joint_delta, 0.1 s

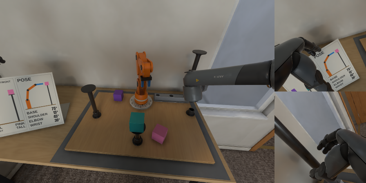R joints 109 64 -121 94 -147 67 13, 728 -333 180, 94 4 -34, 5 -100 0, 52, tips 17 12 124, 27 81 125, 6 81 125, -13 40 67. L joints 0 100 31 90 97 -83 24, 505 543 364, 4 -17 -99, -96 -26 0, 96, tips 17 13 122, 29 -106 123, 6 -107 125, -13 -40 67. Torso joints 577. Base. Head 1 36. Camera 138 1 529, 81 1 -59, 1 -100 0

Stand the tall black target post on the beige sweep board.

R483477509458504484493499t500501500i500499500m500498500r500500500 L500499502501499499500500t500500500r500500500 B500500500 E500500
